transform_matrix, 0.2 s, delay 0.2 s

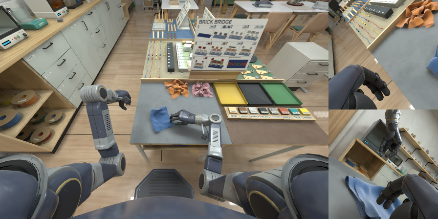R 448 -62 28, 17 62 -77, 21 74 64, 26, tips 15 26 125, 24 67 125, 6 67 125, -10 41 66, -21 39 60. L 490 218 145, 0 1 -100, -98 20 0, 23, tips 15 -28 124, 23 -65 125, 6 -66 125, -10 -40 66, -21 -40 59. Base. Head 0 54. Camera 106 0 645, 58 0 -81, 0 -100 0
right matrix: -0.963 0.206 0.173 0.448 0.269 0.739 0.617 -0.062 -0.001 0.641 -0.767 0.028; gripper: 0.026; thumb: 0.015 0.026 0.125; index: 0.024 0.067 0.125; middle: 0.006 0.067 0.125; ring: -0.010 0.041 0.066; little: -0.021 0.039 0.060
left matrix: -0.199 -0.980 -0.002 0.490 -0.980 0.199 0.006 0.218 -0.005 0.003 -1.000 0.145; gripper: 0.023; thumb: 0.015 -0.028 0.124; index: 0.023 -0.065 0.125; middle: 0.006 -0.066 0.125; ring: -0.010 -0.040 0.066; little: -0.021 -0.040 0.059
base: 0.000 0.000 0.000
head: 0.001 0.949

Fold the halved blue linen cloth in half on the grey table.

right matrix: -0.963 0.206 0.174 0.450 0.269 0.739 0.618 -0.053 -0.001 0.642 -0.767 0.031; thumb: 0.015 0.027 0.125; little: -0.021 0.039 0.059
left index: 0.023 -0.066 0.125; ring: -0.010 -0.040 0.065
